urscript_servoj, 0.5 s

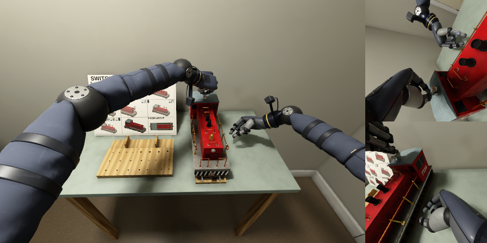R joints 62 51 -67 69 -62 56 -165, 614 -240 887, -30 75 -59, 95 14 -29, 4, tips 15 32 125, 16 60 125, 6 43 74, -10 40 66, -21 39 59. L joints 96 -1 -100 45 106 -32 -57, 747 -119 1021, 64 -2 -77, -5 100 -6, 0, tips 15 -39 124, 17 -53 126, 6 -43 74, -10 -40 66, -21 -39 60. Torso joints 656. Base. Camera 135 -2 1376, 76 -2 -65, -2 -100 0
servoj([1.0788, 0.8927, -1.1670, 1.1979, -1.0838, 0.9796, -2.8775]) # right
rq_move(243) # right
set_thumb([0.015, 0.032, 0.125]) # right
set_index([0.016, 0.060, 0.125]) # right
set_middle([0.006, 0.043, 0.074]) # right
set_ring([-0.010, 0.040, 0.066]) # right
set_little([-0.021, 0.039, 0.059]) # right
servoj([1.6733, -0.0198, -1.7480, 0.7941, 1.8458, -0.5588, -0.9885]) # left
rq_move(255) # left
set_thumb([0.015, -0.039, 0.124]) # left
set_index([0.017, -0.053, 0.126]) # left
set_middle([0.006, -0.043, 0.074]) # left
set_ring([-0.010, -0.040, 0.066]) # left
set_little([-0.021, -0.039, 0.060]) # left
set_torso([0.656])
set_base([0.000, 0.000, 0.0000])

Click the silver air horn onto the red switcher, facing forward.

servoj([1.0792, 0.8911, -1.1672, 1.1952, -1.0838, 0.9804, -2.8782]) # right
set_thumb([0.015, 0.032, 0.124]) # right
set_index([0.015, 0.060, 0.125]) # right
set_middle([0.006, 0.044, 0.074]) # right
set_ring([-0.010, 0.040, 0.067]) # right
servoj([1.6619, -0.0223, -1.7476, 0.7897, 1.8410, -0.5523, -0.9918]) # left
set_thumb([0.016, -0.043, 0.122]) # left
set_index([0.018, -0.046, 0.123]) # left
set_middle([0.006, -0.043, 0.071]) # left
set_ring([-0.010, -0.040, 0.063]) # left
set_little([-0.021, -0.039, 0.057]) # left
set_base([0.000, 0.000, -0.0001])
